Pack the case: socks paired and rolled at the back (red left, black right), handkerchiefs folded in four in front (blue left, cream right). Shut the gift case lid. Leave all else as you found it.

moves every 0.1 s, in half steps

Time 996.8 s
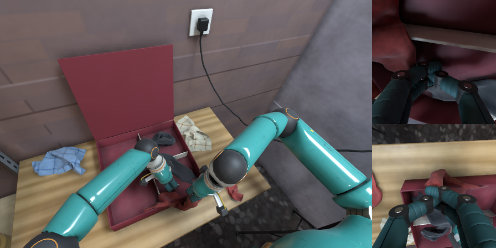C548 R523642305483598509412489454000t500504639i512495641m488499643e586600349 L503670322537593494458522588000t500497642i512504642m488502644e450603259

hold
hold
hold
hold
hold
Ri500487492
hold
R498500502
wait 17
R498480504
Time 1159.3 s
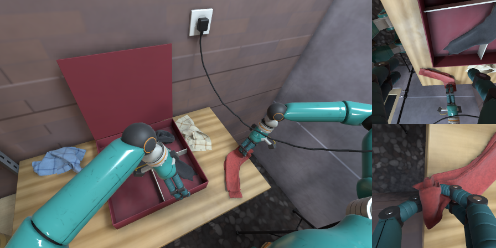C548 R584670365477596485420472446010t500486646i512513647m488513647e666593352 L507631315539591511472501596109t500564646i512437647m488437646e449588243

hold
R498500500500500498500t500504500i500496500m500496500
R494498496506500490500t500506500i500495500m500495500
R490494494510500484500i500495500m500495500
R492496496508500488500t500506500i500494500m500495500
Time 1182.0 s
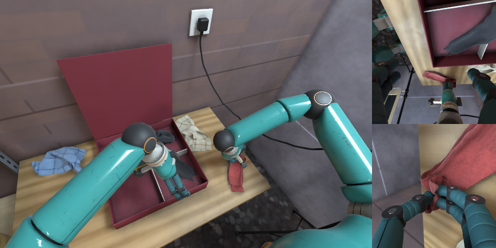C548 R570663356548582530430557457000t500492644i512508645m488508646e608585355 L507631315539591511472501596109t500564646i512437647m488437646e449588243

R510500504506500490500
R518502508512500482500
R520504510512500480500e474496489
R520506510510500484500e478492490 Le500494498
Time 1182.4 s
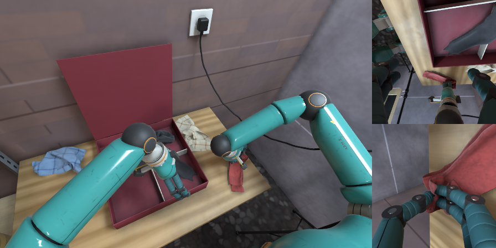C548 R574664357556575536436567461000t500492644i512508645m488508646e604585354 L507631315539591511472501596109t500564646i512437647m488437646e449588243

R514504508506500490500e488494494
hold
hold
hold
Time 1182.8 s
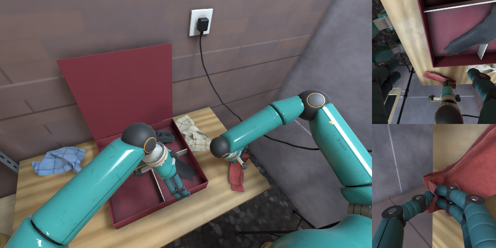C548 R575664359560571538439570463000t500492644i512508645m488508646e603584353 L507631315539591511472501596109t500564646i512437647m488437646e449588243

hold
R498500498494500508500
R494498496490500516500
R494498496490500518500t500503499i500499500m500497499
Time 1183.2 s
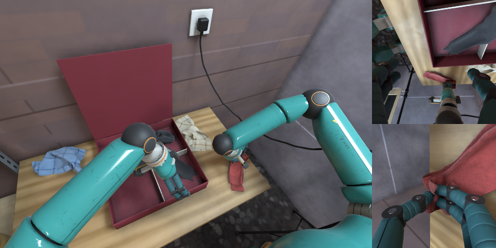C548 R575664358554577534434564460000t500492644i512508645m488508646e606584354 L507631315539591511472501596109t500564646i512437647m488437646e449588243

R494496496490500518500t500498501i500502501m500501500
R496498496488500520500t500495502i500504502m500504501
R496498498486500522500t500493502i500506502m500506501
R498498498485500524500t500494501i500505501
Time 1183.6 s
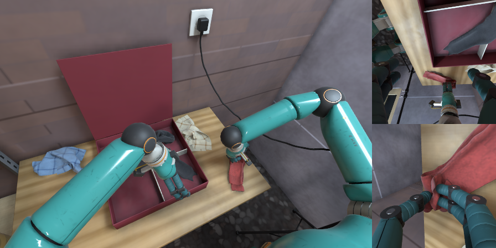C548 R573664357541587526426549454009t500486646i512512647m488512647e615583356 L507631315539591511472501596109t500564646i512437647m488437646e449588243

R498498500485500524500t500496500i500504500m500504500
R498500498483500524500t500497500i500503500m500504500
R496502498483500526500t500497500i500503500
R496502498485500526500t500496500i500504500m500504500e554502503
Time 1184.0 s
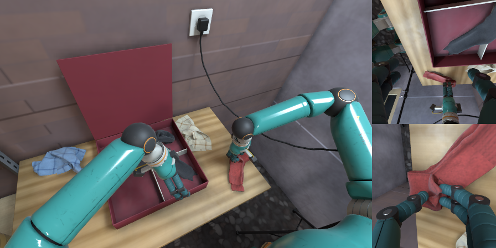C548 R572664356524596515418528450017t500482646i512516647m488516647e627584358 L507631315539591511472501596109t500564646i512437647m488437646e449588243

R498500500485500526500i500504500m500503500e554502501
R498500500483500526500t500496500i500505500m500505500
R500504500481500528500
R500506498481500528500t500495500i500505500m500505500
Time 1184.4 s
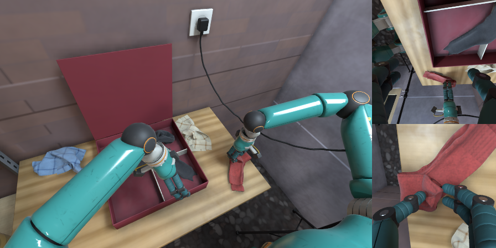C548 R571665356504600503415505448026t500478646i512521647m488521647e639586358 L507631315539591511472501596109t500564646i512437647m488437646e449588243

R500504498483500528500t500497500i500503500
R500508500485500524500t500495500i500505500m500505500
R500514500488500520500t500496500
R498512500
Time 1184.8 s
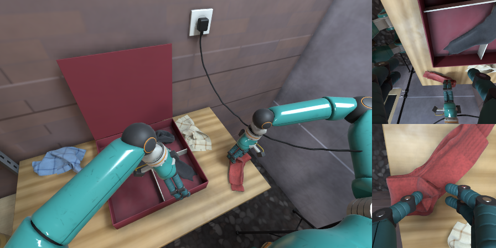C548 R571667355488599493416486448036t500473646i512526647m488526647e650590358 L507631315539591511472501596109t500564646i512437647m488437646e449588243

R500504500498500504500
hold
hold
hold
R500500500500500498500
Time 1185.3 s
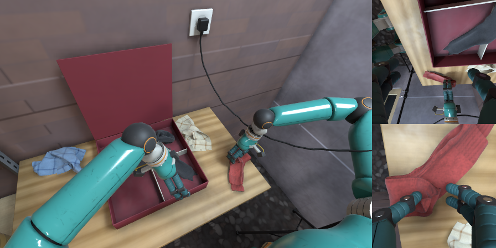C548 R571667355487599493416485448037t500472646i512527647m488527647e651590358 L507631315539591511472501596109t500564646i512437647m488437646e449588243

R498496500504502492500t500499500i500502500m500502500
R498492500508504486500t500497500i500503500m500503500
R498490500510504484500
R500492504510504484500t500497500i500503500m500503500e464480501
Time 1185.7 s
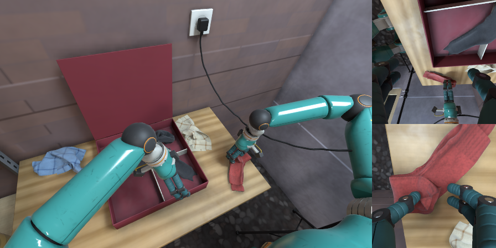C548 R571665356497600499414497449043t500470646i512529647m488529647e646589358 L507631315539591511472501596109t500564646i512437647m488437646e449588243

R508498510508508486500t500490500i500511500m500511500
R516506516504512490500t500497500i500503500m500503500
R516518514500510498500t500491500i500509500m500509500
R510524510498506504500t500491500i500509500m500509500
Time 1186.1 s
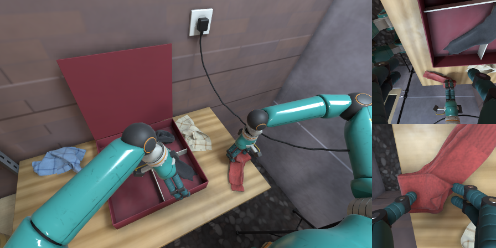C548 R573667358502600501410502456058t500462646i512537647m488537647e644587358 L507631315539591511472501596109t500564646i512437647m488437646e449587243

R504518504498504506500
R500506502
R498500500500500500500
Rt500498500
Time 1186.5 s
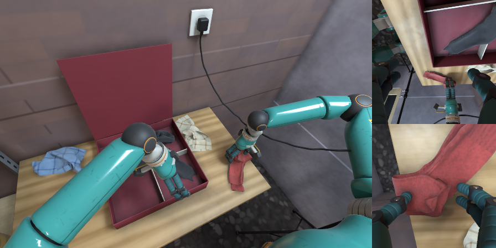C548 R574669359500600500410500457071t500456646i512543647m488544647e645589358 L507631314539591511472501596109t500564646i512437647m488437646e449587243

hold
hold
R504500502t500503500i500497500m500497500
R508500504500500502500i500498500m500498500
R508500504i500498500m500497500
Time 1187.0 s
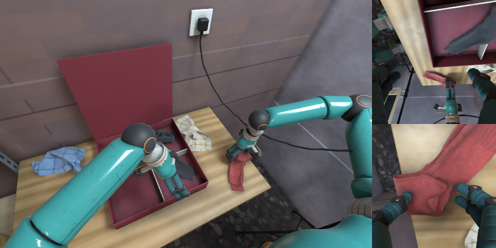C548 R574669359499600500410500457068t500457646i512542647m488542647e646589358 L507631315539591511472501596109t500564646i512437647m488437646e449587243

R506500502t500505500i500495500m500495500
R508500502
R508500504t500508500i500492500m500492500
R508500504t500505500i500495500m500495500
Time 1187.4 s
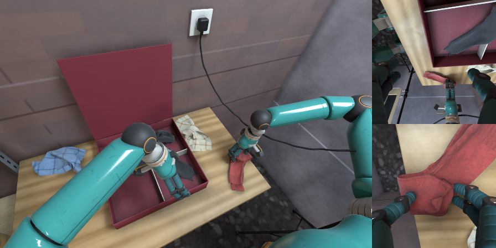C548 R576669360499600500410499457055t500464646i512536647m488536647e648589358 L507631315539591511472501596109t500564646i512437647m488437646e449587243

R508502504t500505500i500495500m500495500
Rt500502499i500498499m500499499
Rt500505499i500496499m500496499
Rt500502500m500497500
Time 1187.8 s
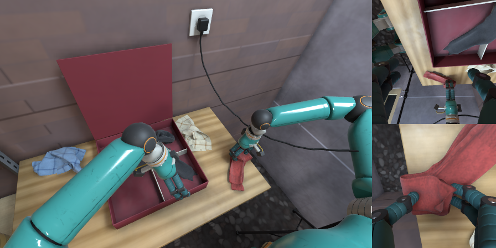C548 R577669360499600500410499457047t500468645i512532646m488532646e649589358 L507631315539591511472501596109t500564646i512437647m488437646e449587243

Rt500503500m500498500
Rt500506499i500495499m500496499
Rt500509498i500493499m500493499 Lt500497499m500502500
R498498498502500494500m500494499 L512504498500490498500t500497500
R496494498504500488500t500494501i500503501m500502501 L526508497500480498500t500494501i500503501m500505501
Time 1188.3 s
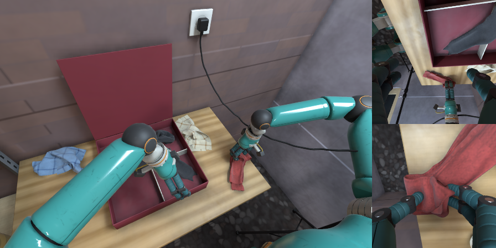C548 R577669360501600501410501457033t500476644i512526645m488526646e648589358 L508632315539591512469501595106t500561645i512437647m488439646e449587242

R494494498506500484500 L534512495500474496500t500496500i500504499m500505500
R496496498508500484500t500493501 L538512495500470496500t500496500i500505499m500505500
R496496498508500484500 L538512495500470496500t500499499i500509499m500504500
R496494498510500482500t500500501 L540514497500472496500t500498500i500506500m500505500
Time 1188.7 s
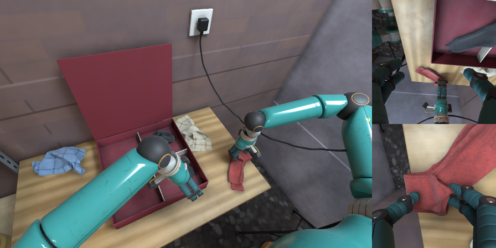C548 R576668360511599506411512457044t500468645i512530647m488530647e640587359 L514634314538590519452502588097t500557646i512442647m488444647e449587242

R496494498510500480500t500501500e452486499 L542516497498472496500t500492500i500505500m500505500
R496496498508500480500i500498500m500498500e452486499 L542516497498472494500t500491500i500505500m500506500e506492512
R494496498508500482500t500503500 L542516497500470494500t500491500i500505500m500505500
R494496498508500484500t500501500i500499500m500499500 L544516499500470496500t500493500i500507500m500506500
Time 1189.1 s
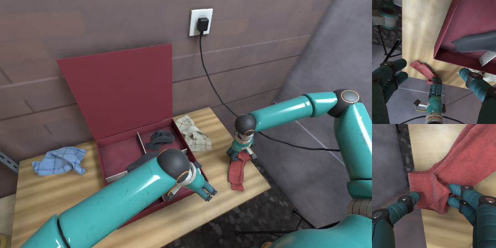C548 R575666360526596513414530459042t500470645i512529647m488529647e630585359 L525638313536589528432504573081t500548646i512450646m488450647e450586245

R494498498508500484500t500501500i500499500m500499500 L544518499500470496500t500494500m500505500
R494498498508500482500t500505499i500496499m500496499 L544518499500470496500t500495500i500507500m500506500
R494500496508500482500t500505500i500495500m500495500 L544518501500468494500t500494500m500505500
R494500496508500484500t500501500i500499500m500499500 L544518503498468494500t500494500i500507500m500506500
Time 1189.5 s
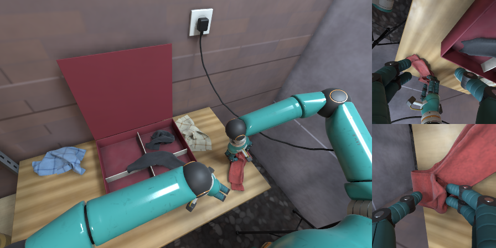C548 R575666359538590519418543461035t500474645i512526646m488526646e621585358 L534642313531588536417507556067t500542646i512457646m488457647e453585253

R494500498506500486500t500503500i500497500m500497500 L542518505498470496500t500496500m500510500
R494500498506500488500t500504500i500496500m500496500 L538518505500474498500t500495500i500505500m500505500e519520562
R494500496504500490500t500503500i500498500m500498500 L534518503500478498500t500495500i500505500m500505500e514580574
R494502498504500492500t500500501 L532516505498478498500t500495500i500505500m500505500e516640586
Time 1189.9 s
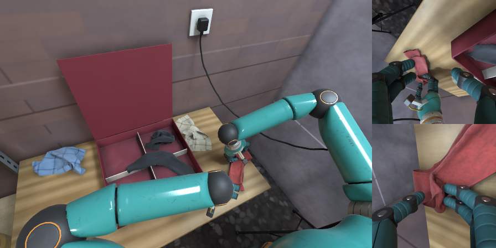C548 R573666359546586523423552463028t500477645i512523646m488523646e613585357 L543646314525588541408509539055t500535646i512463646m488464647e457592268

R496504500504500494500t500500501 L528512507500478496500t500495500i500505500e528646579
R496504498502500494500t500504499i500497500m500497500 L528514507500478496500t500495500i500505500m500505500e543620567
R496502496502500492500t500505499i500496500m500496500 L534518505500476496500t500495500i500505500m500505500e553588563
R496500498504500494500t500506500i500496500m500496500 L540520507502472496500t500494500i500510500m500505500e559552559
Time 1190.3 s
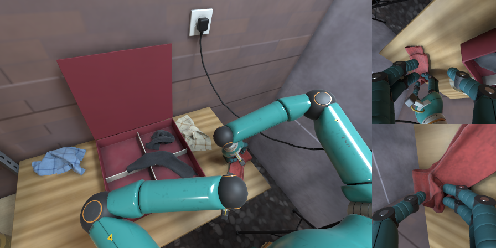C548 R573666358550583524425556464026t500479645i512522646m488522646e609586356 L548648316522588543404512525045t500530646i512468647m488469647e465618283

R496502498502500496500i500496500m500496500 L538522511500470496500t500494500i500505500m500505500
R498502498t500504500i500496500m500496500 L536522513500472496500t500494500i500505500m500505500
Rt500504500i500496500m500496500 L536524513500472496500t500494500i500505500m500505500
R498502500t500505500i500496500m500496500 L536522515500472496500t500494500m500505500e551498541
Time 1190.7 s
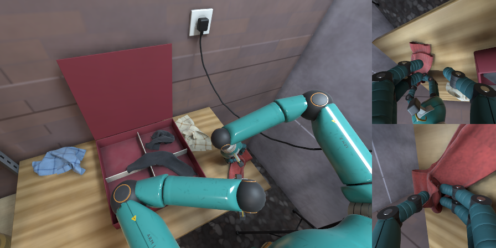C548 R572667358552581525427558465016t500484645i512517646m488517646e607586356 L556653318515587547401515504031t500523646i512475647m488475647e477623294

Rt500504500i500496500m500496500 L534524517500472496500i500505500m500505500e549494535
Rt500505500i500496500m500496500 L530526519498470496500t500495500i500505500m500505500e545490531
Rt500505500i500496500m500495500 L528524521498472496500i500505500m500505500e543482527
Rt500505500i500496500m500495500 L527528525500476496500i500505500m500505500e537486523
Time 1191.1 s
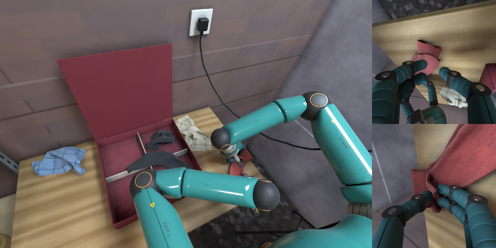C548 R572667358552581525427558465005t500490646i512512646m488512646e607587356 L564659323505587549404518479018t500516646i512482647m488481647e487620301

Rt500505500i500496500m500495500 L527536539500486498500i500501500m500501500e532502515
Rt500505500i500495500m500495500 L523538543t500495498i500503499m500503499
Rt500506500i500495500m500494500 L513524526t500499500i500501500m500501500
Rt500503499i500494500m500493500 Lt500496498i500503499m500504499
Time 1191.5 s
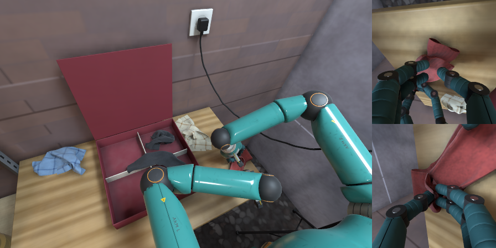C548 R572667358552581525427558465000t500492647i512510648m488509648e607587356 L568666330503587549405518473011t500513645i512485646m488484646e492622303

Ri500493499m500492499 Lt500502501i500501501m500502501
Ri500492499m500491498 Lm500501500
Rt500506497i500496498m500495497
Rt500511496i500494497m500493497
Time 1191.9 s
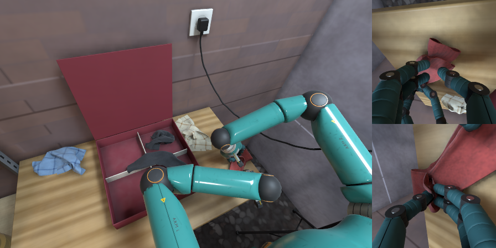C548 R572667358552581525427558465000t500490647i512507648m488506648e607587356 L568666330503587549405518473012t500515646i512486647m488486646e492622303

Rt500515493i500491495m500490495
Rt500517493i500489495m500488495
Rt500517492
hold
Rm500487494
hold
L500504506
L500514518
L500520522
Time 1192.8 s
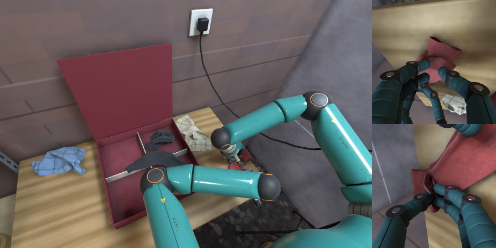C548 R572667358552581525427558465000t500492647i512507648m488506648e607586356 L568667332503587549405518473012t500515646i512486647m488486646e492622303

L500520514
L500514506
L500508500
L496504496
